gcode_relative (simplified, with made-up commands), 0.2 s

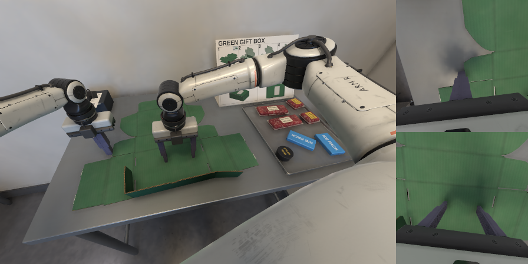R 459 -123 15, 1 0 -100, -27 -96 0, 89. L 605 107 12, 0 1 -100, -21 -98 -1, 0. Base. Head -27 47. Camera 139 -36 491, 61 -31 -73, -46 -89 0

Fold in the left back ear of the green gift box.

T1 G91 G1 X0.0 Y0.0 Z0.0 A0.0 B0.0 C0.0 S90.0
T2 G91 G1 X0.2 Y-0.4 Z2.0 A0.0 B-0.1 C0.3 S0.1
